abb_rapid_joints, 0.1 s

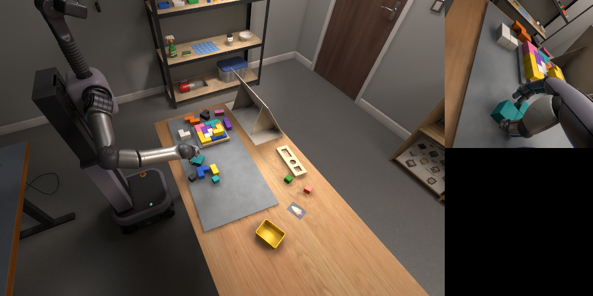R joints 137 98 23 99 -65 -48 -63, 400 -355 872, 0 0 -100, 64 77 0, 39, tips 13 13 105, 20 65 105, 6 65 105, -8 34 56. Torso joints 813. Base. Camera 248 -1102 1820, 26 60 -76, 91 -41 -1
MoveAbsJ [136.9,97.7,23.0,98.9,-64.8,-48.0,-62.7], vmax, fine, tool0;
g_MoveTo 38.7;
Set_thumb [12.6,13.5,104.6];
Set_index [19.8,64.6,105.4];
Set_middle [5.5,65.0,104.8];
Set_ring [-8.3,33.8,55.6];
Set_torso [812.8];
Set_base [0.0,0.0,0.0];

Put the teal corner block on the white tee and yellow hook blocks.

MoveAbsJ [137.5,95.2,18.4,97.4,-60.8,-44.3,-66.0], vmax, fine, tool0;
g_MoveTo 38.9;
Set_thumb [13.0,13.2,104.3];
Set_index [19.9,64.8,105.5];
Set_middle [5.1,65.2,104.9];
Set_ring [-8.3,33.9,55.1];
Set_base [0.0,-0.2,0.0];
